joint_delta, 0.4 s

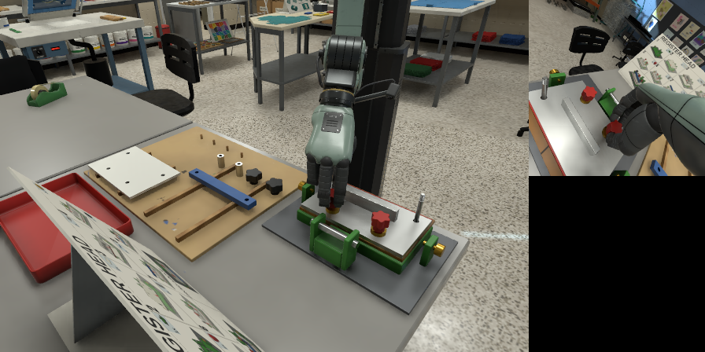R joints -18 5 114 -4 -82 5, 564 162 1000, -1 0 -100, 98 20 -1, 22, tips 20 35 148, 31 75 149, 7 77 150, -13 49 71. Torso joints 790. Base. Camera 1106 341 1399, -72 -45 -54, -51 86 -3

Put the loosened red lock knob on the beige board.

R591534456739461139485t501513497i499495498m500492497r500501496 B500500500
